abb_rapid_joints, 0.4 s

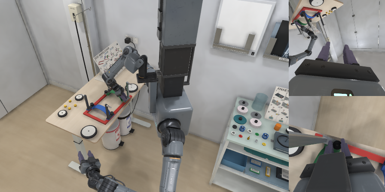R joints -53 116 7 96 -68 27 -64, 250 -542 939, -49 9 -87, 18 98 1, 27. L joints 23 58 -9 113 -49 25 35, 514 200 1219, 37 -92 -16, 85 26 45, 44. Torso joints 480. Base. Camera 284 913 2228, -11 -74 -66, -99 15 -1
T_ROB_R: MoveAbsJ [-52.6,116.4,7.4,95.8,-68.0,27.3,-63.8], vmax, fine, tool0;
T_ROB_R: g_MoveTo 27.2;
T_ROB_L: MoveAbsJ [23.2,58.1,-8.5,112.7,-49.2,25.3,35.3], vmax, fine, tool0;
T_ROB_L: g_MoveTo 43.9;
Set_torso [480.2];
Set_base [0.0,0.0,0.0];

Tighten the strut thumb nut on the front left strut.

T_ROB_R: MoveAbsJ [-52.1,114.9,7.5,94.5,-68.4,28.7,-60.9], vmax, fine, tool0;
T_ROB_R: g_MoveTo 42.2;
T_ROB_L: MoveAbsJ [23.2,58.1,-8.6,112.7,-49.2,25.2,35.3], vmax, fine, tool0;
Set_base [0.1,0.0,0.0];
